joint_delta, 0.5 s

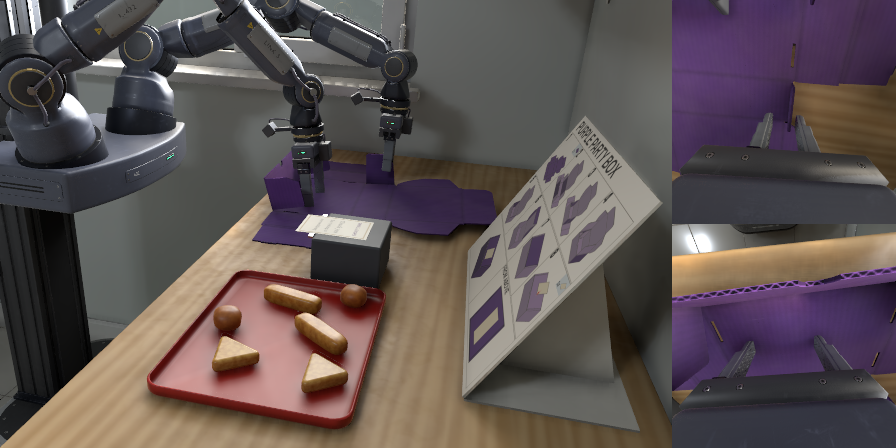R joints -38 67 -14 79 -13 39 41, 516 65 16, 14 0 -99, -1 100 0, 85. L joints 5 66 11 46 -30 72 13, 653 211 59, -3 -3 -100, -4 100 -3, 32. Torso joints 559. Base. Camera 817 -1092 437, -19 90 -38, 97 23 5

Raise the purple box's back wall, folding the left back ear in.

R503508499502499491499501 L500499491509491486505491 B500500500
